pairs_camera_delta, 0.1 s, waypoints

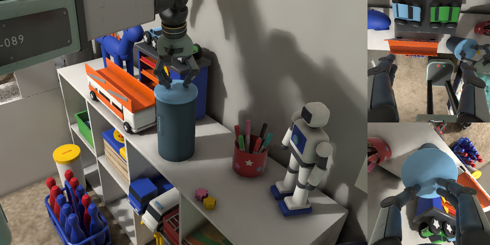R -18 -110 904, 2 71 70, -99 -9 13, 30, tips 0 -24 146, 12 23 147, -12 23 147. L -125 -362 933, -1 83 56, 60 45 -66, 126, tips 0 75 145, 12 -74 147, -12 -74 147. Camera 650, 1 -83 -56

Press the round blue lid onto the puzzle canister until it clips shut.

R: position x=+1 y=+6 z=+4 rotation rx=+0.1 ry=+0.0 rz=+0.0 grip=+1 thumb thumb_x=+0 thumb_y=+0 thumb_z=+0 index index_x=+0 index_y=+0 index_z=+0 middle middle_x=+0 middle_y=+0 middle_z=+0 | L: position x=+0 y=+0 z=-1
